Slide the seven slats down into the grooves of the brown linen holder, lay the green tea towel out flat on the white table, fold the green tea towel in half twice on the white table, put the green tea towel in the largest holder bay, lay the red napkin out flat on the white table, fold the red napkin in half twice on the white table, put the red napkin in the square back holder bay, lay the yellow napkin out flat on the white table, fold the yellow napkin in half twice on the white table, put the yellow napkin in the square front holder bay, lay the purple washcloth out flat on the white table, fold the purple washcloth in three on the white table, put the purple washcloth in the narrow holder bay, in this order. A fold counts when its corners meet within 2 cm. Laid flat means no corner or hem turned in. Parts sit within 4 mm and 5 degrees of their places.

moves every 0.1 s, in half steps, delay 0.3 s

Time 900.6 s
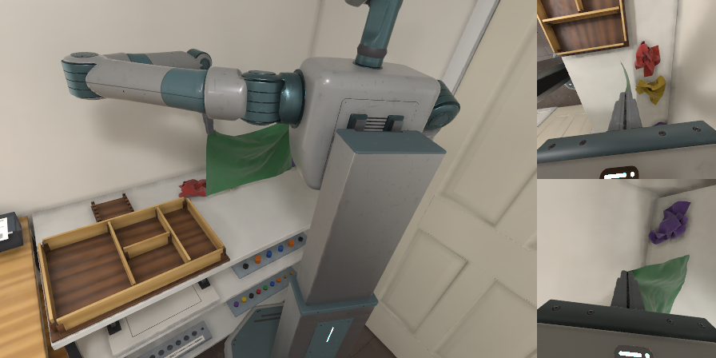C534 R551627579441557557528581448002e612653489 L459628508514598511439500579002e397561434

R476504535501500498500 L475502536500500503500
R483510525500498497500 L482510527500502503500
R498520506499496494500 L495522506500504503500
R511532488496494492500 L508532489500508503500
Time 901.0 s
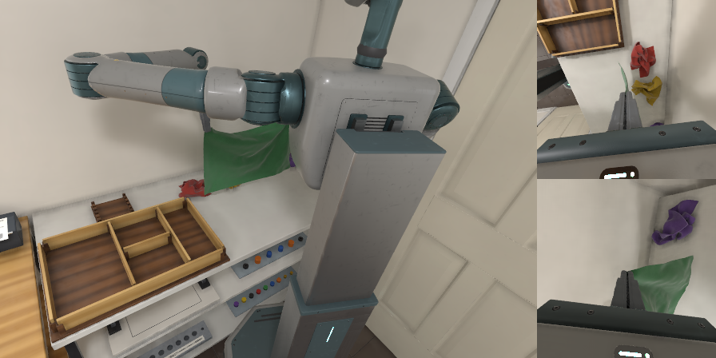C534 R547627585441557557528581448002e609651493 L454628514514598510439500579002e397562437

R523542473496492489500 L519542475500510503500
R530548465494490488500 L525546464500510503500
R532552461495488486500e534512478 L528550461500510503500
R532554461495488486500 L529550459500510503500
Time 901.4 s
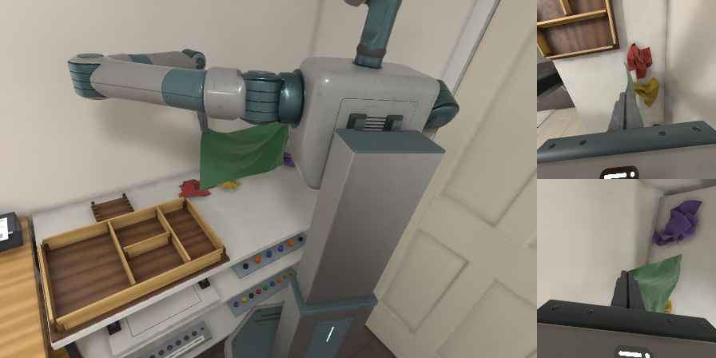C534 R545631588442559556531579448002e609650495 L452631517513599510441500581002e398563439

R532554461494488488500 L530552457499512502500
R530554460494488488500 L530552460499512502500
R532554461494488488500 L530552460499512502500
R530554460495488486500e534510478 L532552459500512503500e502516504
